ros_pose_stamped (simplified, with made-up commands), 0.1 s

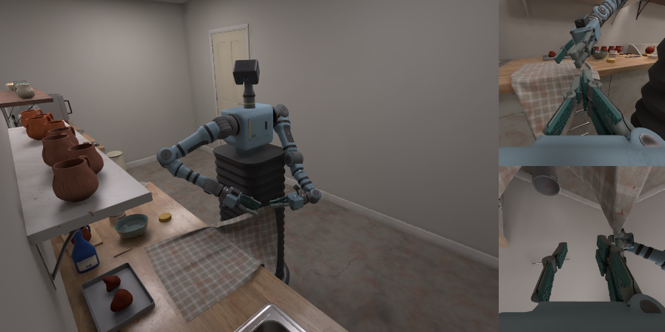R 314 -251 1017, 67 56 -49, -60 79 8, 50. L 322 -136 991, -38 -93 0, -93 38 0, 2. Camera 1102 -954 1678, -70 60 -39, 67 74 -4
right_pose: {position: {x: 0.3137, y: -0.2510, z: 1.0170}, orientation: {x: -0.255, y: 0.824, z: 0.194, w: 0.466}}
right_gripper: {position: 0.0502}
left_pose: {position: {x: 0.3221, y: -0.1359, z: 0.9909}, orientation: {x: 0.394, y: -0.585, z: 0.396, w: 0.587}}
left_gripper: {position: 0.0017}

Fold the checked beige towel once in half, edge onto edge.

right_pose: {position: {x: 0.3076, y: -0.2409, z: 1.0168}, orientation: {x: -0.323, y: 0.814, z: 0.205, w: 0.436}}
left_pose: {position: {x: 0.3219, y: -0.1358, z: 0.9911}, orientation: {x: 0.394, y: -0.586, z: 0.396, w: 0.587}}
left_gripper: {position: 0.0002}
